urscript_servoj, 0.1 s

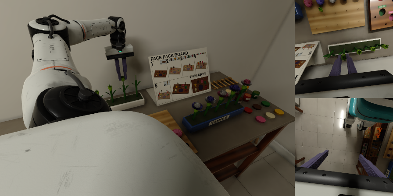R joints 99 42 -62 119 -65 115 -95, 331 -169 372, 0 0 -100, 0 100 0, 128. L joints 58 104 -68 63 -79 85 -130, 219 756 203, 0 0 -100, -100 -1 0, 19. Torso joints 403. Base. Head 69 39. Camera 101 80 603, 28 72 -63, 93 -36 0
servoj([1.7335, 0.7298, -1.0856, 2.0787, -1.1424, 2.0106, -1.6649]) # right
rq_move(0) # right
servoj([1.0039, 1.8211, -1.1910, 1.0949, -1.3714, 1.4790, -2.2727]) # left
rq_move(216) # left
set_torso([0.403])
set_base([0.000, 0.000, 0.0000])
set_head([1.2013, 0.6803])

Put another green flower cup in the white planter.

servoj([1.7337, 0.7285, -1.0862, 2.0776, -1.1428, 2.0107, -1.6646]) # right
servoj([0.9973, 1.8145, -1.2315, 1.0936, -1.3500, 1.4371, -2.2760]) # left
rq_move(254) # left
